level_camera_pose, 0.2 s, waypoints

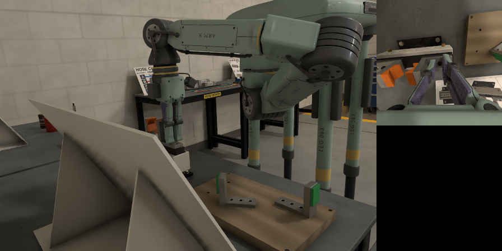R -57 186 667, 0 100 -1, 57 -1 -82, 14. Base. Camera 315, -2 24 97, 100 7 0
R486547417500600499557499418014 B500500500

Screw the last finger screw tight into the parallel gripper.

R485547417500600500586500449014
